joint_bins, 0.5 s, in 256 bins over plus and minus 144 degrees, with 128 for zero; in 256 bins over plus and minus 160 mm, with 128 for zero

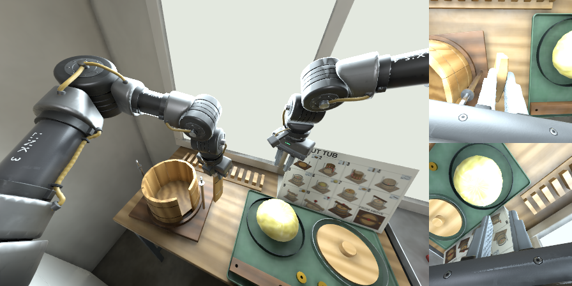R joints 130 22 -126 109 -60 29 -143, 500 -194 314, -1 0 -100, 70 71 -1, 25. L joints 110 9 -103 113 -69 0 -17, 489 27 250, 23 -13 -96, -50 -86 -1, 12. Torso joints 754. Base. Camera 136 7 682, 78 7 -62, 9 -100 0

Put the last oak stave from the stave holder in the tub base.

128 128 128 128 128 128 128 58 128 135 129 150 127 122 134 0 128 128 128 128
